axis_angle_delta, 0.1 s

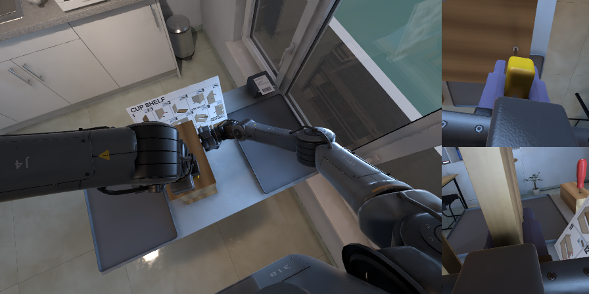R 506 11 220, 3 100 1, 100 -3 0, 20. L 331 32 417, -1 1 -100, -99 14 1, 26. Base. Camera 209 -21 961, 30 -13 -94, -40 -92 0

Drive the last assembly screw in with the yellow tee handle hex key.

right position: 0.0 0.0 0.0; rotation: -0.74 0.07 0.67 0.5; gripper: 0.0
left position: 0.0 0.0 -0.7; rotation: -0.04 -0.09 -1.00 10.5; gripper: 0.0
base: 0.0 0.0 0.0
